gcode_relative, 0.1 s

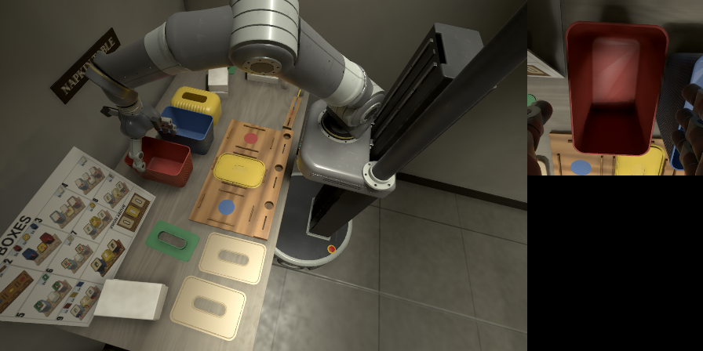R 635 190 171, 0 1 -100, 1 -100 -1, 144, tips 0 -85 176, 30 84 179, 0 82 178, -30 83 178. Base. Camera 204 553 836, 7 -48 -88, -96 -26 7

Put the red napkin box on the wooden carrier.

G91 G1 X0.1 Y-0.2 Z-4.4 A0.0 B0.0 C0.0 S140.2
M100 (thumb) 0.0 2.9 0.2
M100 (index) 0.0 -4.4 0.2
M100 (middle) 0.0 -4.0 0.0
M100 (ring) 0.0 -3.8 0.1
